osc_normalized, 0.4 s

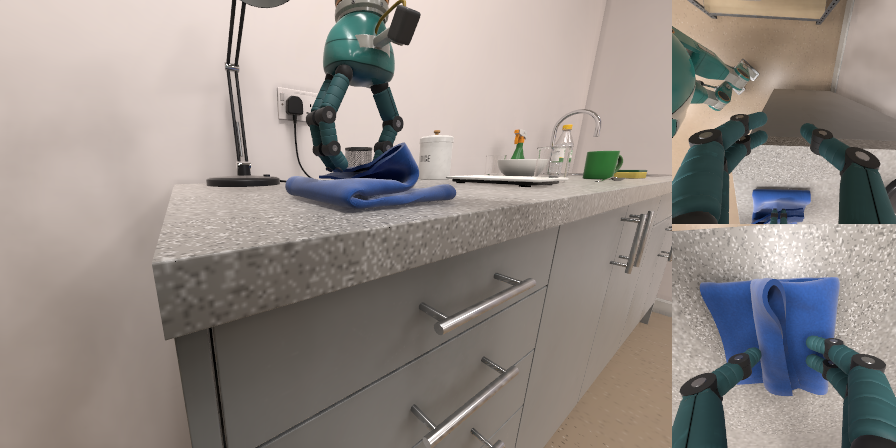R 509 72 963, 1 1 -100, -70 71 0, 49, tips 0 -34 145, 12 32 146, -12 32 146. L 282 298 1036, 0 0 -100, 71 70 0, 36, tips 0 27 145, 12 -26 146, -12 -26 147. Camera 185 22 951, 95 23 -22, 24 -97 0

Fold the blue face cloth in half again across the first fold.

[0.018, -0.022, 0.006, 0.000, 0.000, 0.000, 0.20, 0.000, 0.000, 0.000, 0.000, 0.000, 0.000, 0.000, -0.010, 0.000, 0.000, 0.000, 0.000, 0.000, 0.000, 0.000, 0.42, 0.000, 0.000, 0.000, 0.000, 0.000, 0.000, 0.000, 0.000, 0.000]
